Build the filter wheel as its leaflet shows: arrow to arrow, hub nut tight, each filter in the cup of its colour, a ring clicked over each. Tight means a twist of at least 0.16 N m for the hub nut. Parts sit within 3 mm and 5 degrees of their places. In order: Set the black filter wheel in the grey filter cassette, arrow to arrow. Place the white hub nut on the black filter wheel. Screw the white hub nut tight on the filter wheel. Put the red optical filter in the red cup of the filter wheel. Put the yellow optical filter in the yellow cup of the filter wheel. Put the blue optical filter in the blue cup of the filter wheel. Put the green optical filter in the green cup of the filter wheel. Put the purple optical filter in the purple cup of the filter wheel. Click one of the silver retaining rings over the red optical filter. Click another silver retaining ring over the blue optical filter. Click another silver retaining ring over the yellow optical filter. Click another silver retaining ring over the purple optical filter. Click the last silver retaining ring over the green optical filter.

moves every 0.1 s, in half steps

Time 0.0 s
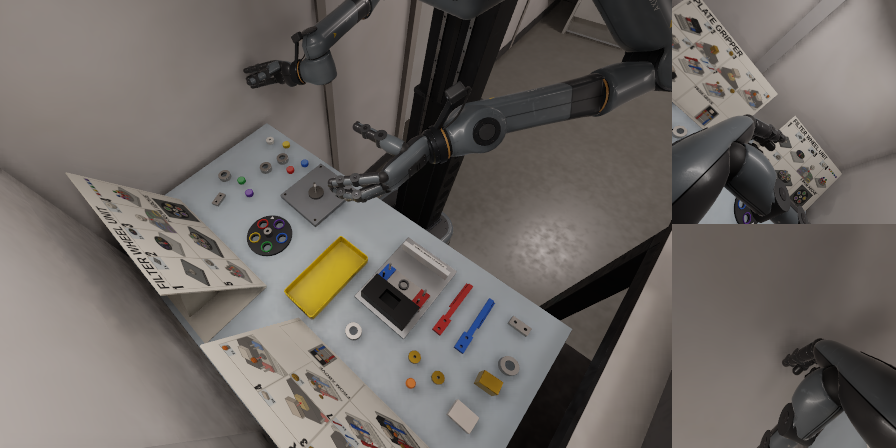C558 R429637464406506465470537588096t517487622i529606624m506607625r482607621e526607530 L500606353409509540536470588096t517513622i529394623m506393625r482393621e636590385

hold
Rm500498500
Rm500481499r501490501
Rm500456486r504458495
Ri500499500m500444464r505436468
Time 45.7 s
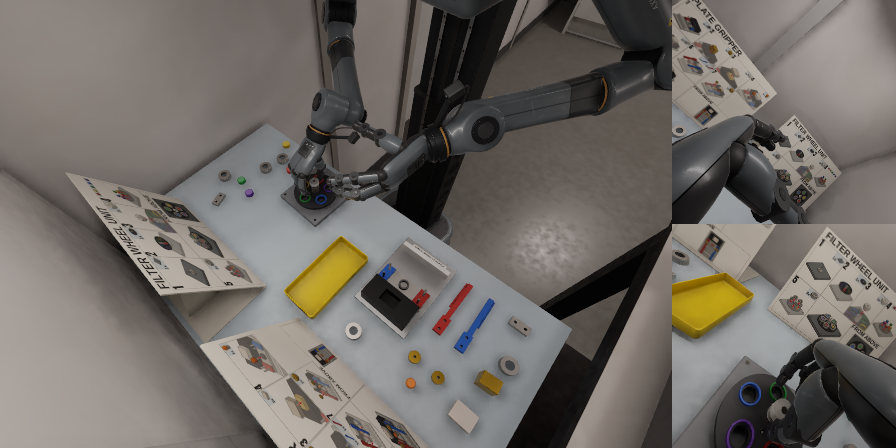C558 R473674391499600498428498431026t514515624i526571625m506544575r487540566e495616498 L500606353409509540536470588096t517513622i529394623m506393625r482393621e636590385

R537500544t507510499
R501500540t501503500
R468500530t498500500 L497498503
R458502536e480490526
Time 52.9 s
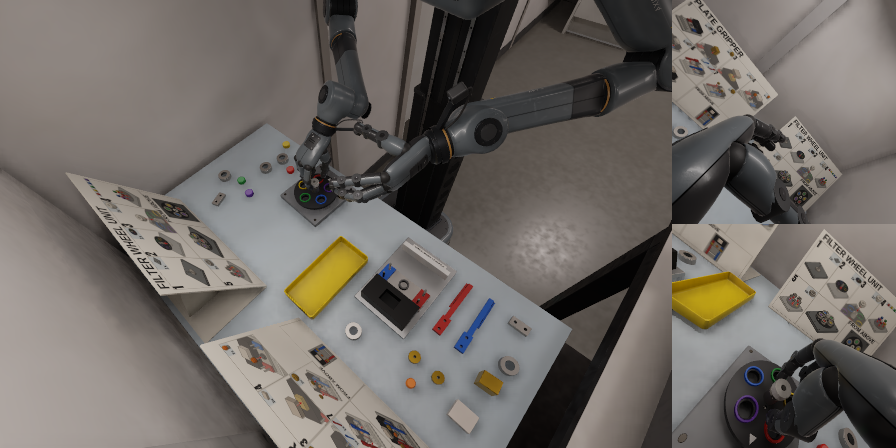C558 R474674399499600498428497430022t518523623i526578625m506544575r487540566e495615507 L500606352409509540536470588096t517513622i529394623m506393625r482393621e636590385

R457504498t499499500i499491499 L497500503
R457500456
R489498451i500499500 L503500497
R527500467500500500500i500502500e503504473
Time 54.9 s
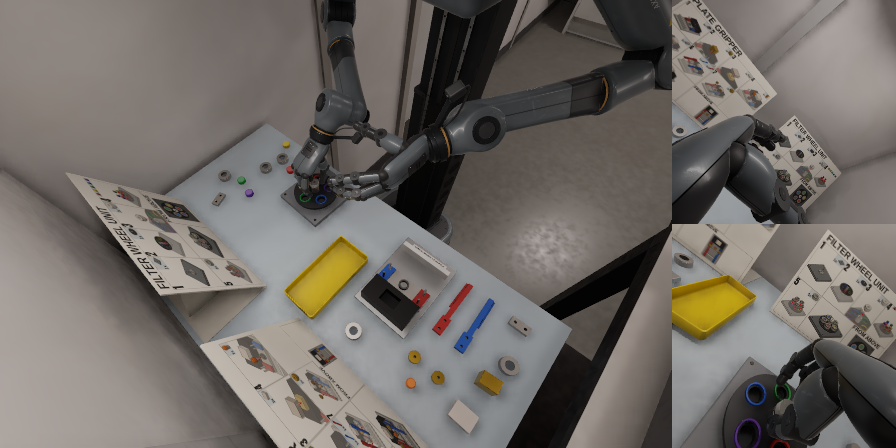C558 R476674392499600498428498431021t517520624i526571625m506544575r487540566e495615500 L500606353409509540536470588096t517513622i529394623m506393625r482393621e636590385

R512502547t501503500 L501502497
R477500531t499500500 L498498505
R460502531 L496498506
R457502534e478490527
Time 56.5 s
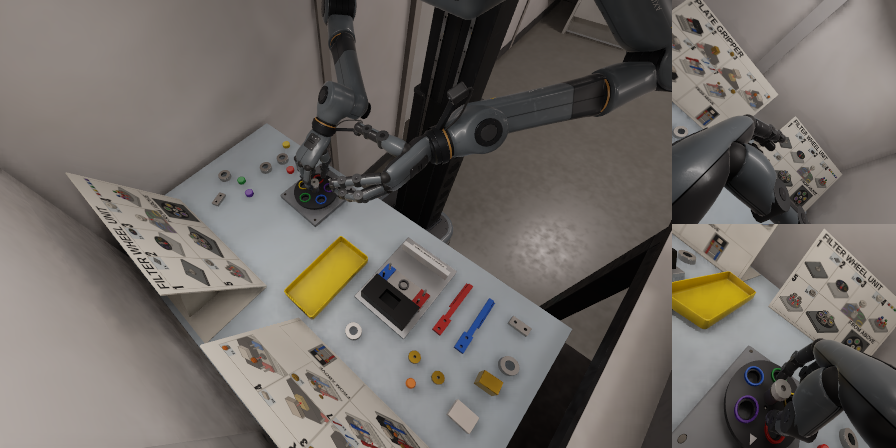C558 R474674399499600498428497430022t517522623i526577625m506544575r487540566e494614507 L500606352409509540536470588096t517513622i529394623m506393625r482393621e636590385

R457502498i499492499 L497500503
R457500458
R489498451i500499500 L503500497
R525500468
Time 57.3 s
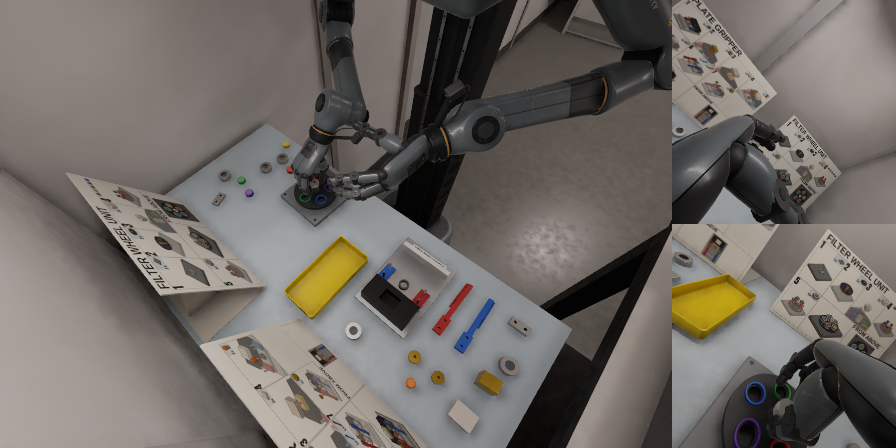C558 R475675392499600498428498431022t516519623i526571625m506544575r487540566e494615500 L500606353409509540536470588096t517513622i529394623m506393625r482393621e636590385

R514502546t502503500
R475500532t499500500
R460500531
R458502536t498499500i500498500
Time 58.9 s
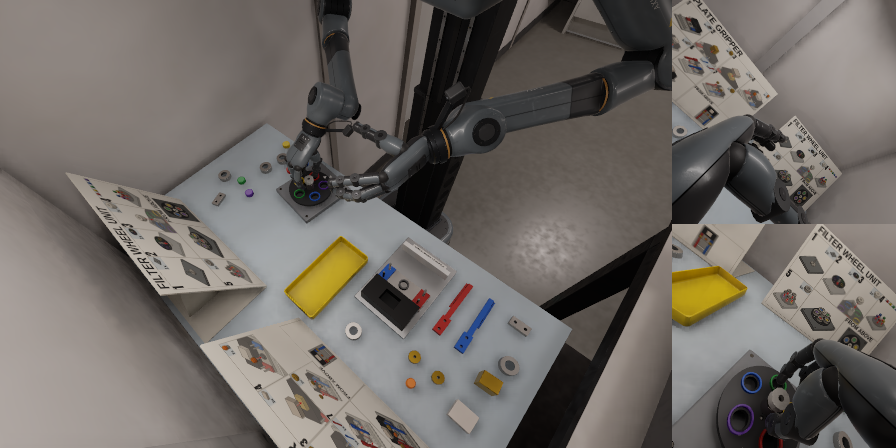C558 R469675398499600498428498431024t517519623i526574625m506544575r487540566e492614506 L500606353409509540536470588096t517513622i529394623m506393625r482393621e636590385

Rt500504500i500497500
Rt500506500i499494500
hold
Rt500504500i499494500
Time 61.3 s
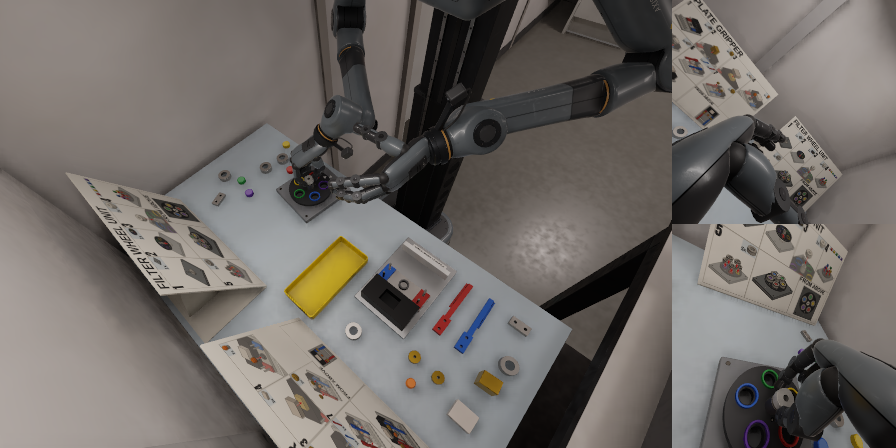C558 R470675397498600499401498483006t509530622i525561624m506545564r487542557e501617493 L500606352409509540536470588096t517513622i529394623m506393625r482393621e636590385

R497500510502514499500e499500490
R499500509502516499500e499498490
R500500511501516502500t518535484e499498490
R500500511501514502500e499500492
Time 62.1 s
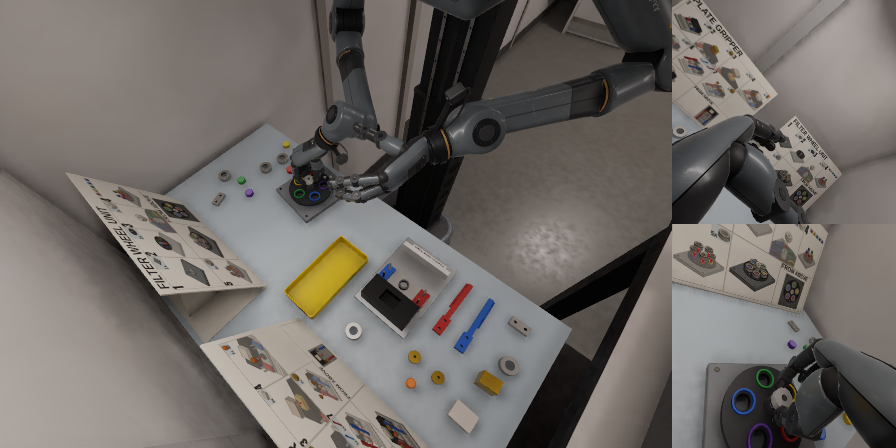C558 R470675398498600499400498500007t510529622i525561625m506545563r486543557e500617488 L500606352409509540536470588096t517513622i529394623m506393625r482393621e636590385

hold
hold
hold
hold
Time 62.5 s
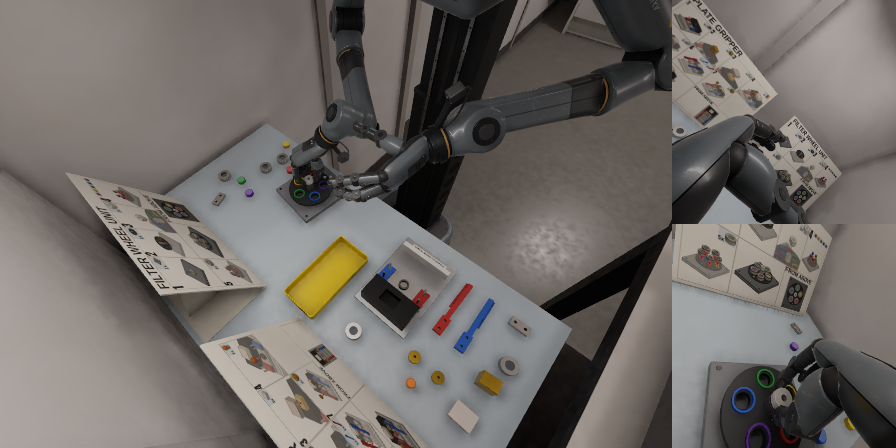C558 R470675398497600499400497496008t512529622i525562625m506545563r486543557e500617489 L500606353409509540536470588096t517513622i529394623m506393625r482393621e636590385

R501498502500492500500t514531488i498470485
R501498502500484500500t506512497i499488496e478496514
Rt500499500i500501500
R500500500500498500500
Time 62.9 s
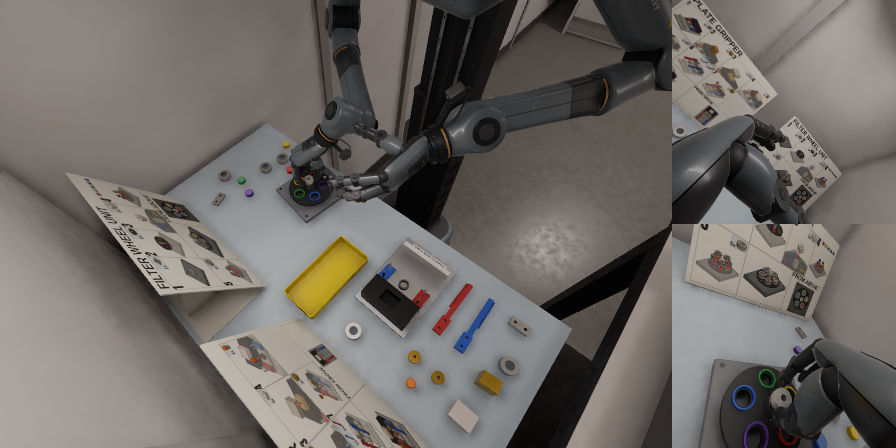C558 R470675398497600499401497489010t512527623i525564625m506545563r486543557e497616492 L500606353409509540536470588096t517513622i529394623m506393625r482393621e636590385

R500500500t500498500i500501500
Rt500498500i500501500
Rt501495500i500504500m500500501r500500501
Rt503491500i501511499m500499505r500499505
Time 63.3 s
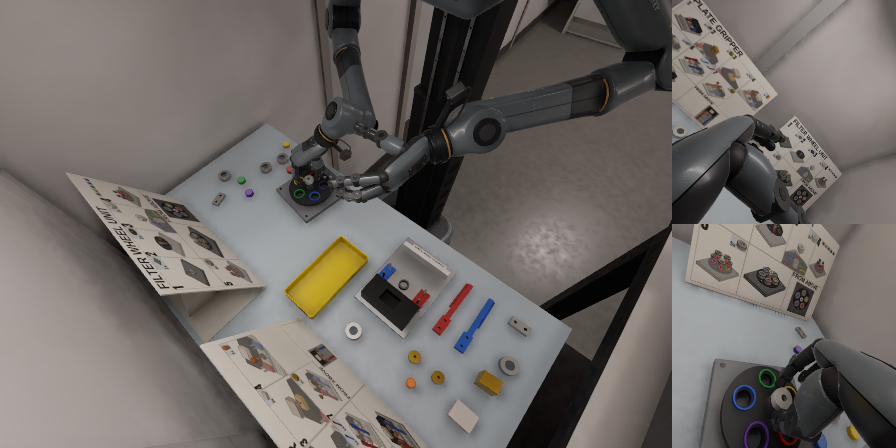C558 R470675398497600499401497489015t512524623i525567625m506545564r486543557e497616491 L500606352409509540536470588096t517513622i529394623m506393625r482393621e636590385

Rt504492501i501512500m500500506r500497506
Ri501507500m500500506r500498507
Rm500500506r500499505
R500496500t502500500m500500505r500500504
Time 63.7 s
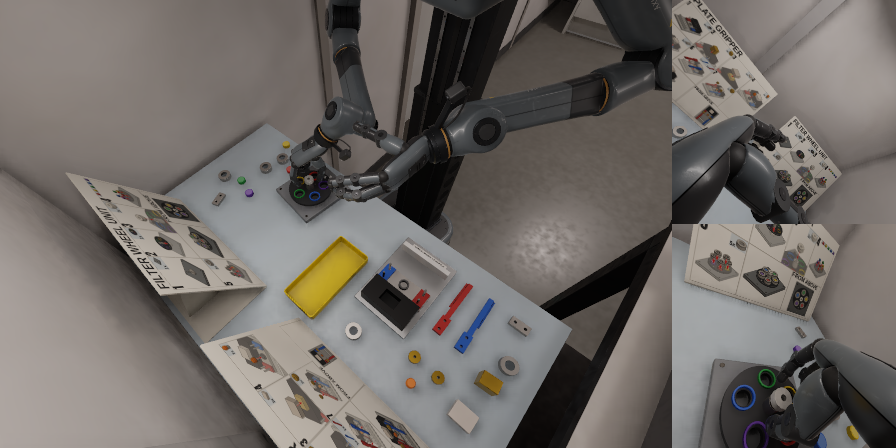C558 R470675398497600499401497489026t516517624i526576625m506544571r487540565e497616491 L500606353409509540536470588096t517513622i529394623m506393625r482393621e636590385

R500478500498500501500m500499504
R499458503494502502500
R494450513484504510500
R490454525474508516500t500502500i500497500m500500501e496498554
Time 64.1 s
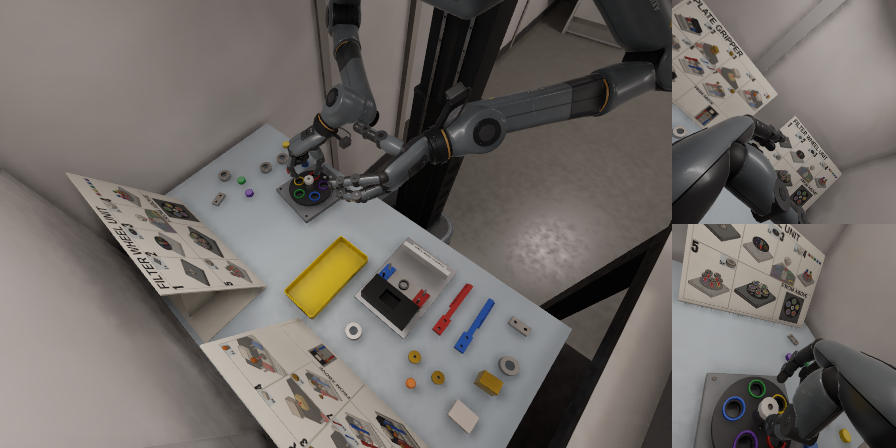C558 R469666399493599491401492492025t517518623i526576625m506543574r487540566e498616495 L500606352409509540536470588096t517513622i529394623m506393625r482393621e636590385

R482468538468510518500t500504500i500496500
R473486550467510516500t501514498i499487498m500500498r500500498
R461506565468512511500t500502500i500497500m500501500r500500501
R454524574472514504500t500498500i500502500r500500501e496476584
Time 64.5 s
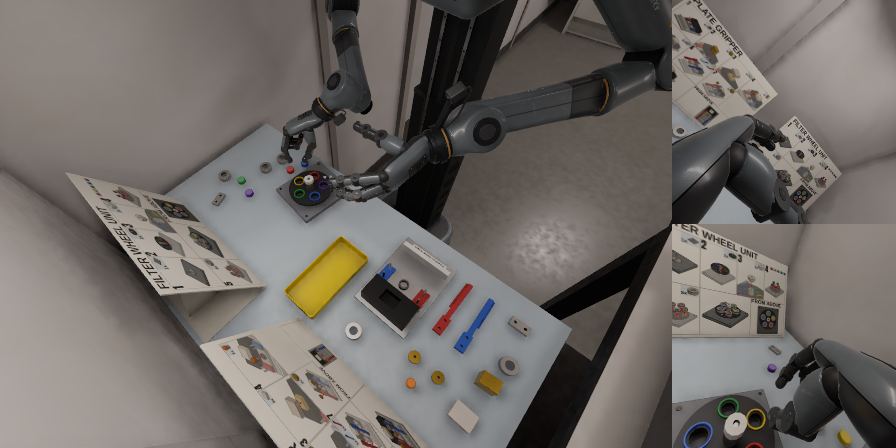C558 R462664410482593469402482503014t517525623i525567624m506544574r487540566e497614511 L500606353409509540536470588096t517513622i529394623m506393625r482393621e636590385

R450542575478516493500m500500501e493474570
R453558570490514483500e495480551
R462566554501512474500e493490522
R473566533509510471500e490500497
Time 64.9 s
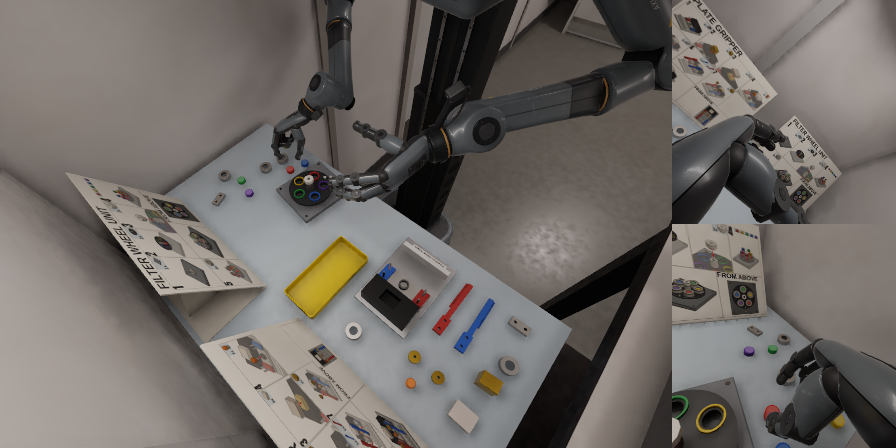C558 R453677423492594465401497514021t517520623i526572625m506544575r487540567e496610522 L500606353409509540536470588096t517513622i529394623m506393625r482393621e636590385

R486558515509506478500e493504486
R494548506506504487500e497506484
R499528503
hold
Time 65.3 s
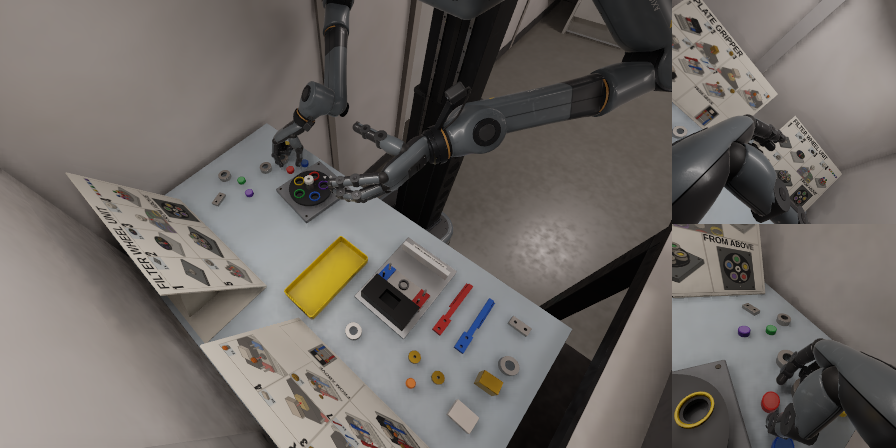C558 R452685425499595469401505516021t517520623i526573625m506544575r487540567e495611519 L500606352409509540536470588096t517513622i529394623m506393625r482393621e636590385

hold
hold
hold
R499504498
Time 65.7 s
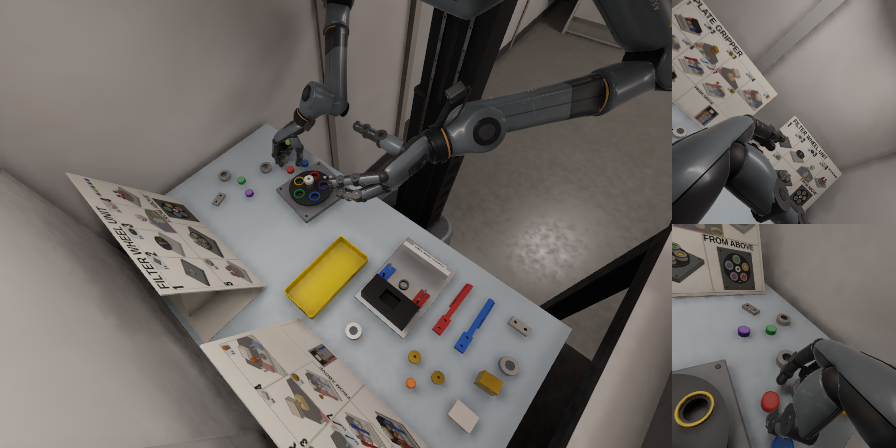C558 R452685425499595469401505516021t517520623i526573625m506544575r487540567e495611519 L500606353409509540536470588096t517513622i529394623m506393625r482393621e636590385

R499508496
R500510494
R501510496
R501510497
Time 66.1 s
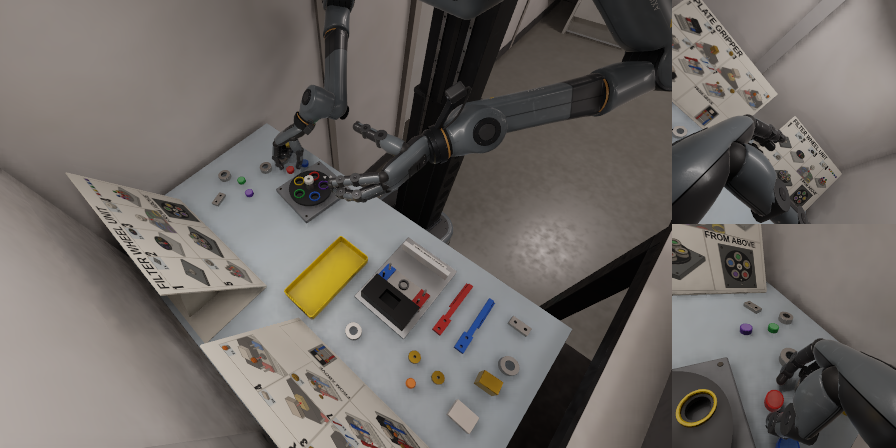C558 R452687424499595469401505516021t517520623i526573625m506544575r487540567e495612518 L500606352409509540536470588096t517513622i529394623m506393625r482393621e636590385

R499510498
R499510498
R500510500
R500510500
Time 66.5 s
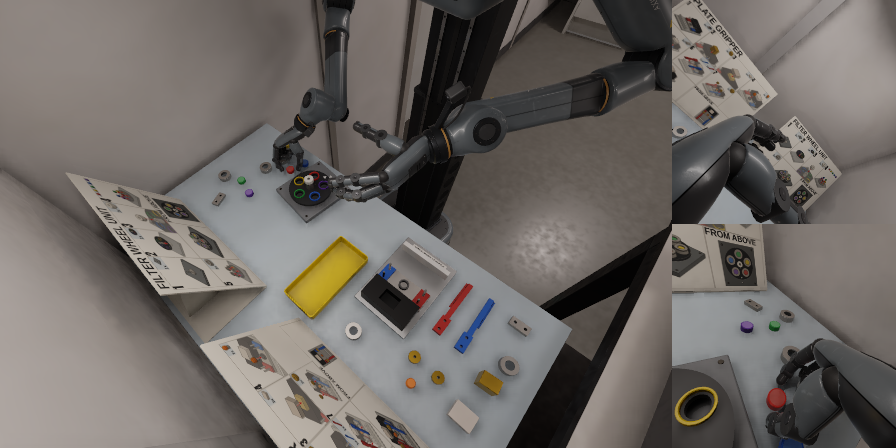C558 R452689423499595469401504516021t517520623i526572625m506544575r487540567e495612517 L500606353409509540536470588096t517513622i529394623m506393625r482393621e636590385

R500500500
hold
hold
hold
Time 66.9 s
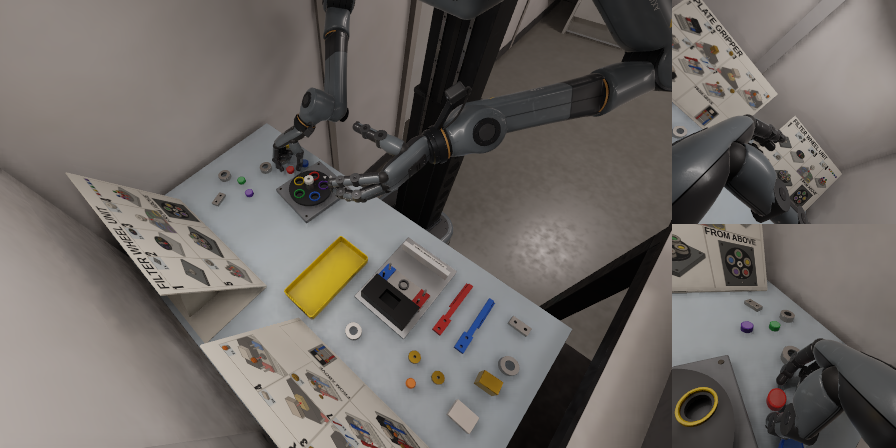C558 R451689423499595469401504516021t517520623i526572625m506544575r487540567e495612517 L500606352409509540536470588096t517513622i529394623m506393625r482393621e636590385

hold
Ri500501501
Rt500504500i500497500
R502500499i500496500
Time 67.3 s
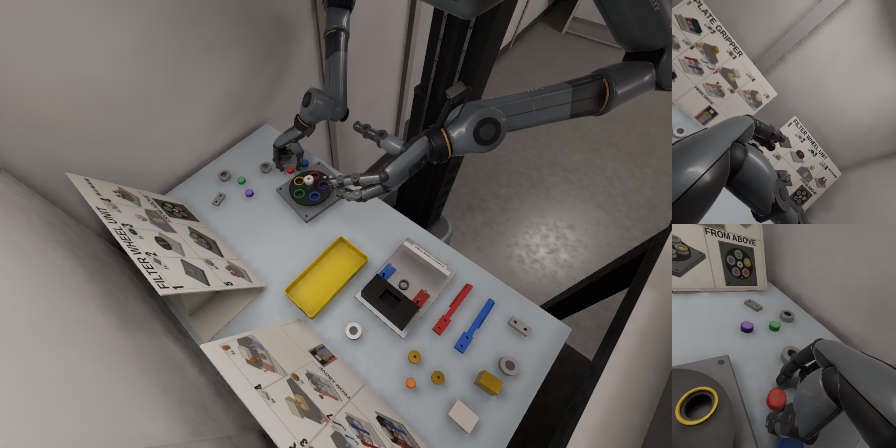C558 R452689423499595469401504516021t517520623i526572625m506544575r487540567e495612517 L500606353409509540536470588096t517513622i529394623m506393625r482393621e636590385

Rt500504500i500494500
Rt500503500
Rt500503500i500495500
Ri500494500
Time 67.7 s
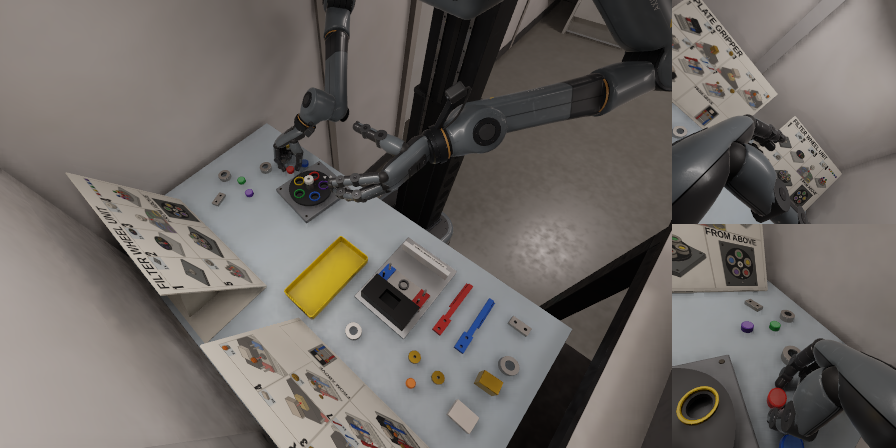C558 R452689423499595469401504516013t517525623i525566625m506544575r487540567e495612517 L500606352409509540536470588096t517513622i529394623m506393625r482393621e636590385

Rt500503500i500494500
Rt500503500i500494500
Rt500502500i500497499
Rt500507498i499493497m500500498r500500498
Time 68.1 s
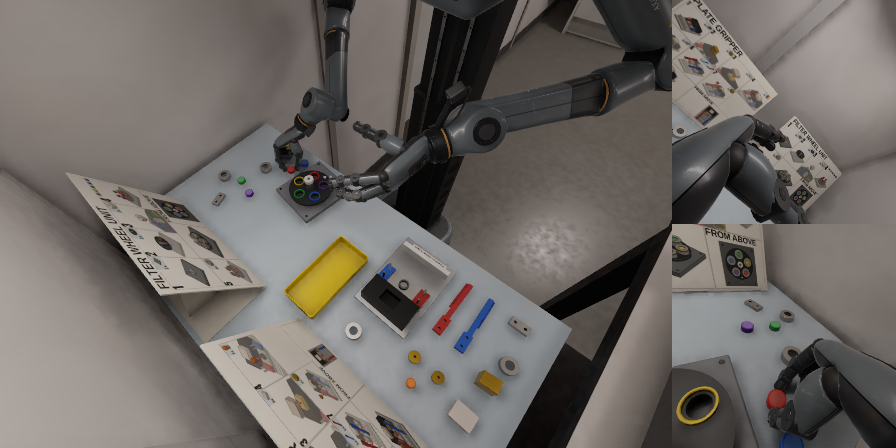C558 R452689423499595469401504516011t517526624i525563625m506544575r487540567e495612517 L500606353409509540536470588096t517513622i529394623m506393625r482393621e636590385

Rt501510497i499491496m500500497r500500497
Rt501506499i500494498
Rt501504499i500496499m500500497r500500497
R500492500m500500497r500500497
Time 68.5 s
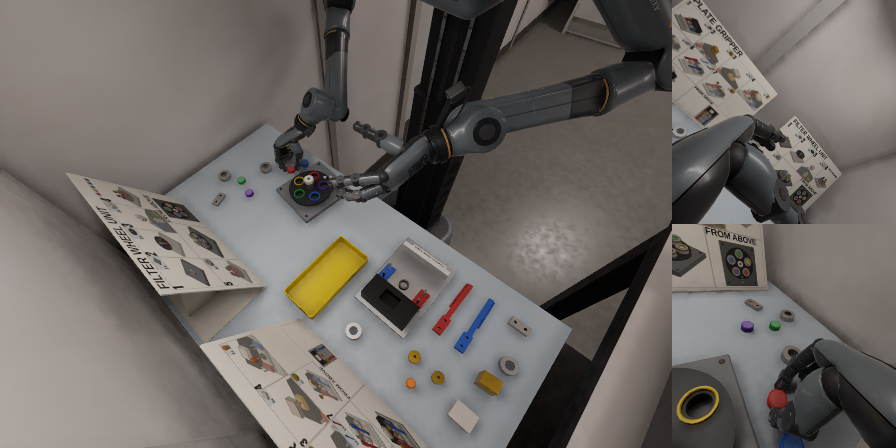C558 R452689423499595469401505516010t516526623i525562625m506544571r487540564e495612517 L500606352409509540536470588096t517513622i529394623m506393625r482393621e636590385

R502472499m500500497
R511450494500504500500m500500497r500500497
R527428482500510500500
R544420469500514500500t502505499i500495498m500500498r500501498e521510482
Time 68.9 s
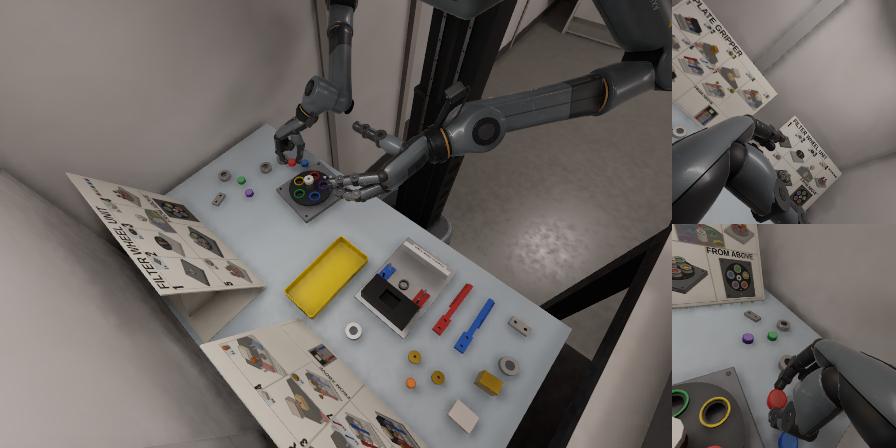C558 R456676421498595469402505521010t516526623i525563625m506544568r487540560e497612518 L500606353409509540536470588096t517513622i529394623m506393625r482393621e636590385

R562426459500516500500t502507499i500493498m500501498e528516465
R570450452501516502500t502508499m500500498r500501498e535520449
R568496452500516500500t501509498i499491497m500501498r500501498e537520442
R554532462500512500500t501508499i499492498m500500498r500501498e529514449
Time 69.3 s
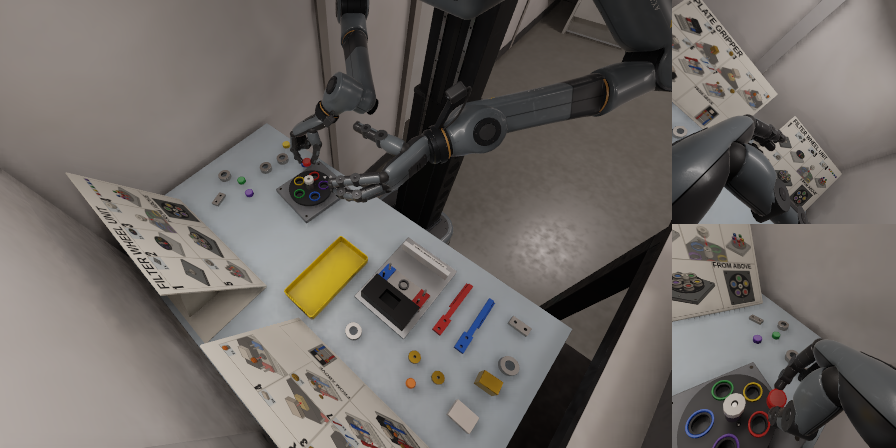C558 R470670412494595469405505532010t517527623i525562625m506545565r487542558e504616509 L500606352409509540536470588096t517513622i529394623m506393625r482393621e636590385

R529544481t501506499i499493498m500501498e515508469
R509538495t502503499i500496499m500500499e504502486
R501522502m500500501r500500501e499500496
R501506502t502504499
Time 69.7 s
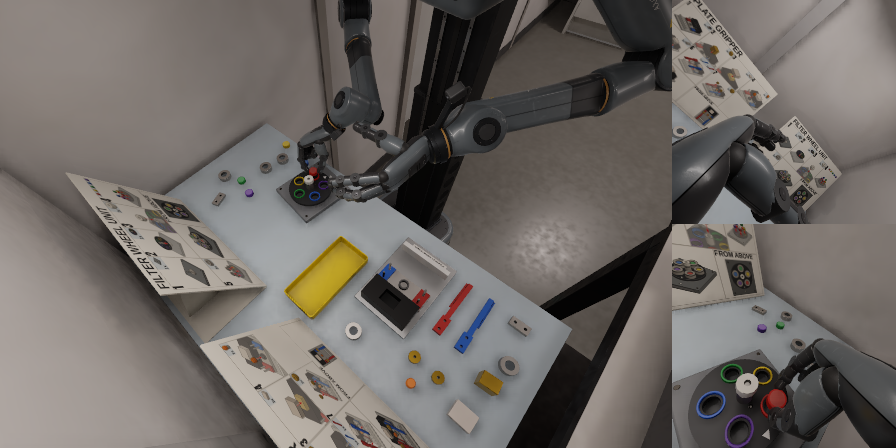C558 R472677410493595469406504533011t517526623i525563625m506545564r487542558e506617505 L500606353409509540536470588096t517513622i529394623m506393625r482393621e636590385

Rm500500502
Rr500500501
R499502498
R499504498
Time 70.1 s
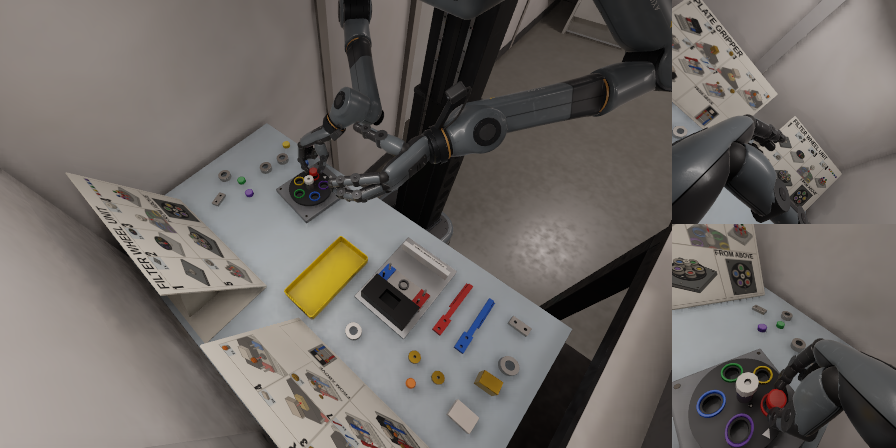C558 R472677410494595469406504533011t517526623i525563625m506545566r487542559e506617505 L500606352409509540536470588096t517513622i529394623m506393625r482393621e636590385

R501508497
R501510497
R499510498
R500508500
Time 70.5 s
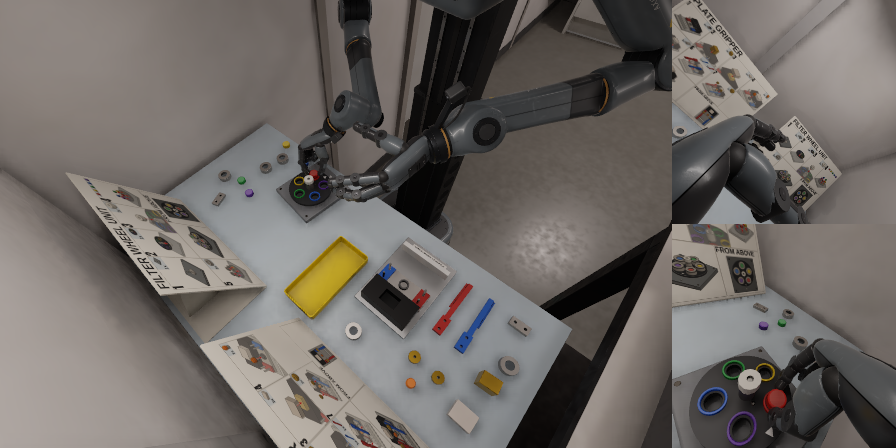C558 R472679410494595469406504533011t517526623i525563625m506545566r487542559e506617504 L500606353409509540536470588096t517513622i529394623m506393625r482393621e636590385

R501508502
R501510502
R500510500
R500512500m500499501
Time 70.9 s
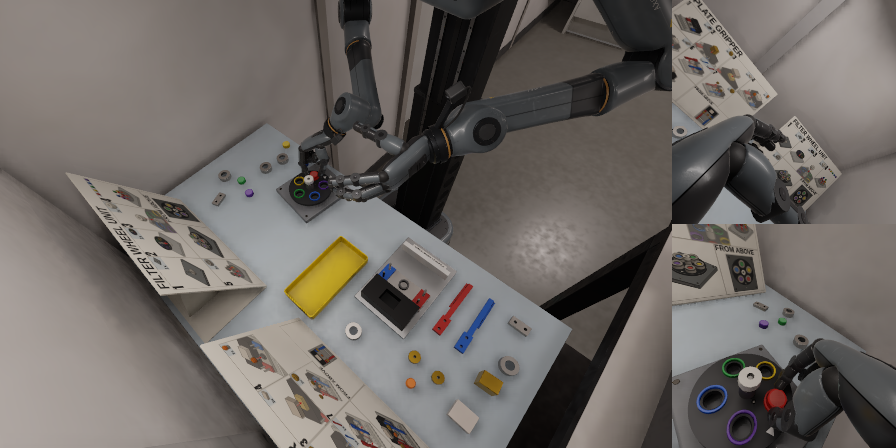C558 R472680410493595469406504533011t517526623i525563625m506545566r487542559e506617504 L500606353409509540536470588096t517513622i529394623m506393625r482393621e636590385

R500500500t501506499i500494498m500499500
Rm500500499r500500499
Rt500507499
hold
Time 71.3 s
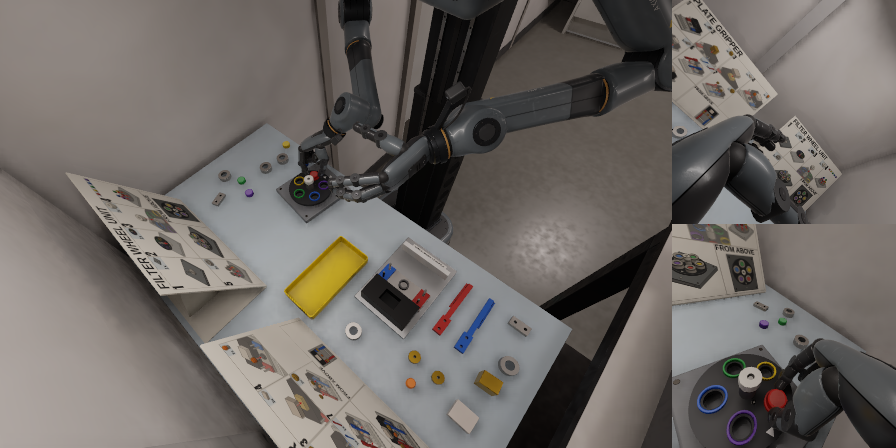C558 R472680410494595469406504533011t517526623i525562624m506545565r487542558e506617504 L500606352409509540536470588096t517513622i529394623m506393625r482393621e636590385

R501500502
hold
Rt501504499i500497499
R500502500500498500500t501500500i500499500
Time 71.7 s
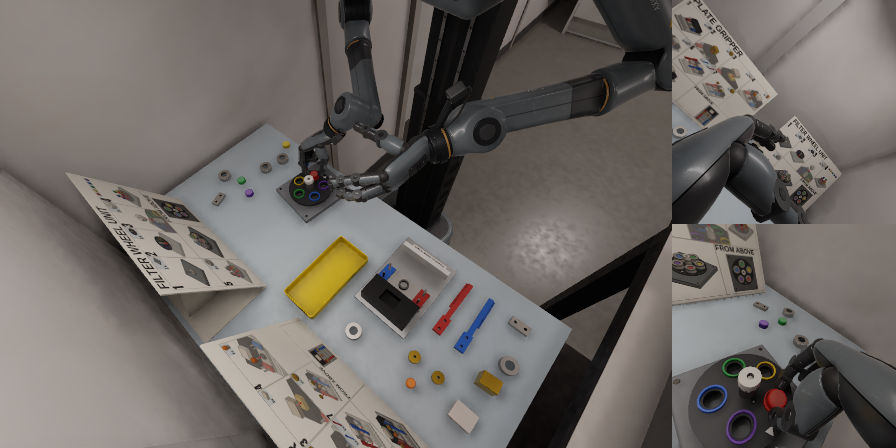C558 R472680410494595469406504533011t517526623i525563624m506545565r487542558e506617504 L500606352409509540536470588096t517513622i529394623m506393625r482393621e636590385

R500502500500496500500t500499500i500501500
Rt500498500i500501500
Rt500498500i500502500
Rt500497500i500503500
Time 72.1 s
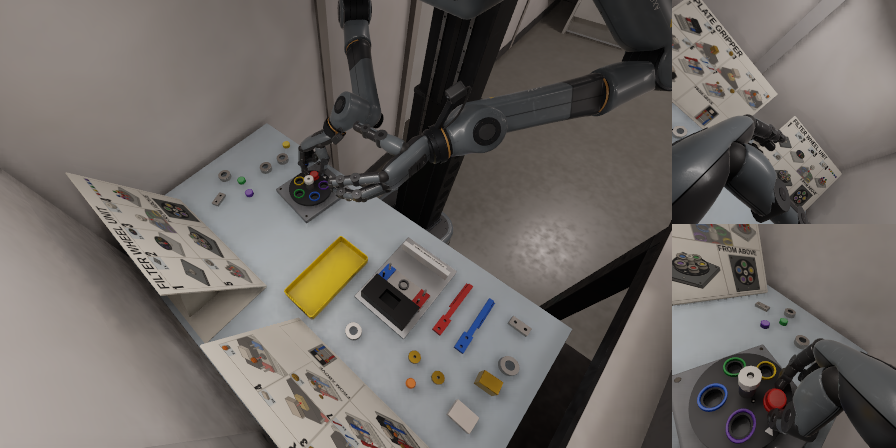C558 R472680410494595469405504531013t517524623i525564624m506545565r487542558e506617504 L500606353409509540536470588096t517513622i529394623m506393625r482393621e636590385

R499490498t500495500i501505500
R499470498
R493452511500502500500t500498500i501504500m500499503r500499503
R481442536496508501500t500501500m500500506r500499505
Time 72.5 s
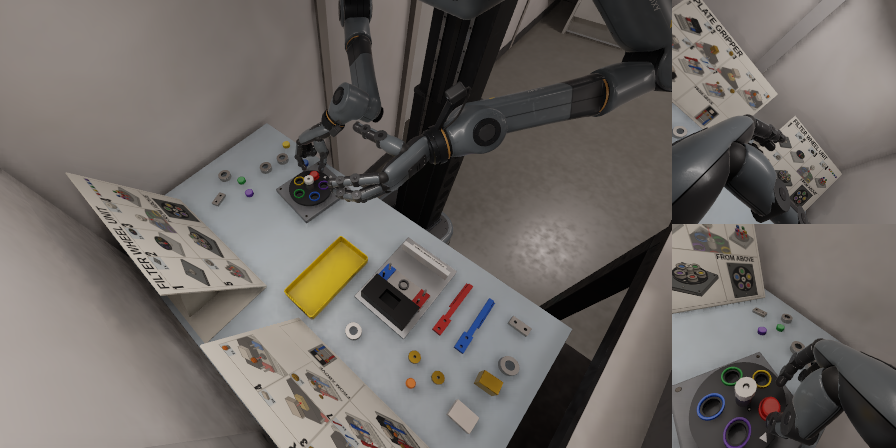C558 R471673411494595469406505533020t517520623i526569624m506544567r487542559e507617506 L500606352409509540536470588096t517513622i529394623m506393625r482393621e636590385

R468450560493512505500t500500501i500503500m500500506r500498506e501486557
R459476582491518505500t500499500m500500506r500499505e501480570
R453500593489524504500t500499500r500499504e507476574
R451514596487524505500m500500503e511474573
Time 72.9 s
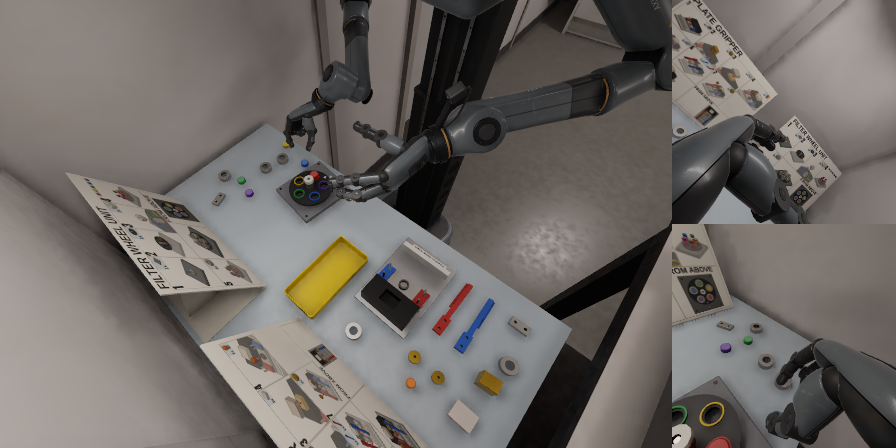C558 R462669429486592463411505546021t517520623i526572624m506544574r487540566e507613520 L500606353409509540536470588096t517513622i529394623m506393625r482393621e636590385

R451520594485524505500i500501500e511470566
R453526593485524505500m500500501e511468560
R455534588487522505500e509472550
R462550577489518504500e506480534
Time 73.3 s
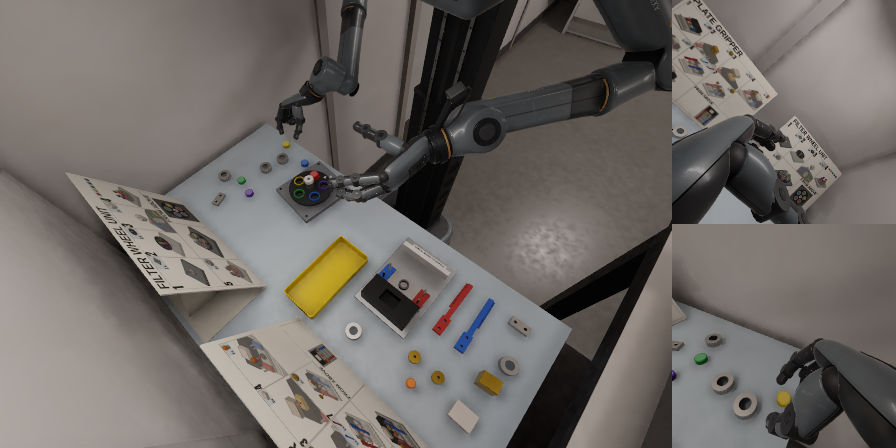C558 R451675448477587456420508559022t517520623i526573625m506544575r487540566e509606534 L500606353409509540536470588096t517513622i529394623m506393625r482393621e636590385

R471558557492512503500e502490516
R485554531e497500499
R495538510500502500500
R500518500
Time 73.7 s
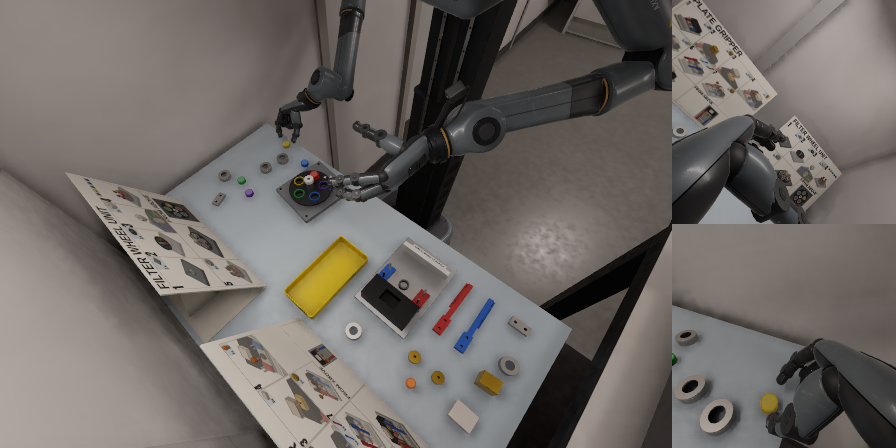C558 R448685454475586455422509562022t517520623i526573625m506544575r487540566e509605535 L500606353409509540536470588096t517513622i529394623m506393625r482393621e636590385

hold
hold
hold
R499502498
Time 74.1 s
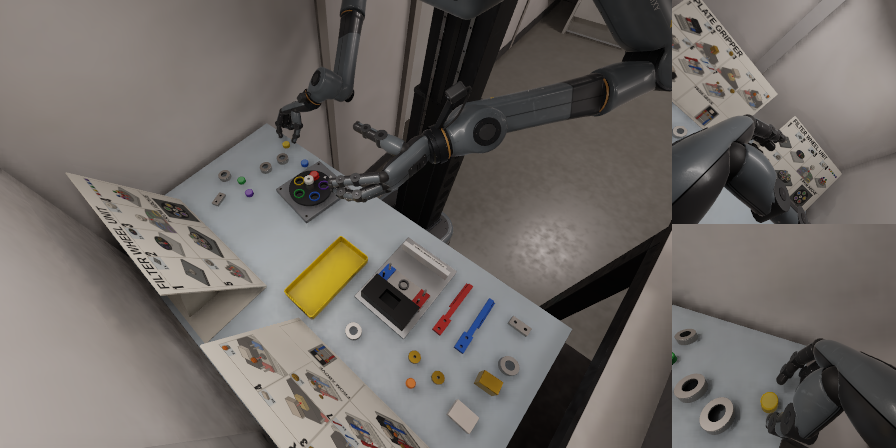C558 R448685454475586455422509562022t517520623i526573625m506544575r487540566e509606534 L500606353409509540536470588096t517513622i529394623m506393625r482393621e636590385

R498504494
R495504493
R495504493
R495504493
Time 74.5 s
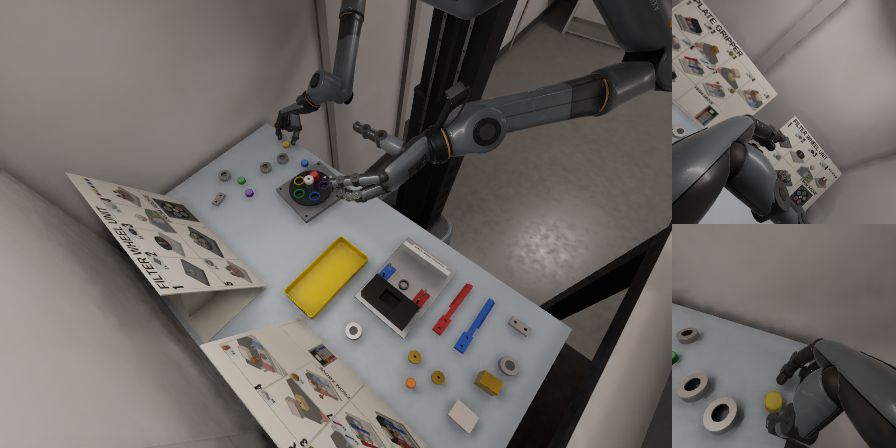C558 R447686452475586456422509562022t517520623i526573625m506544575r487540566e509606533 L500606352409509540536470588096t517513622i529394623m506393625r482393621e636590385

R498506494
R499510498
R499510498
R499508498
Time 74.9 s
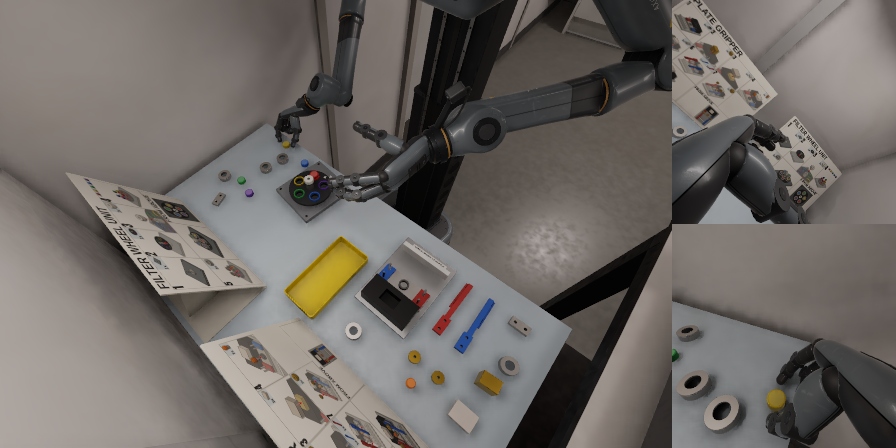C558 R447688451474586455422509562022t517520623i526573625m506544575r487540566e509607532 L500606353409509540536470588096t517513622i529394623m506393625r482393621e636590385

R500510500
R500510500
R500510500
R500500500
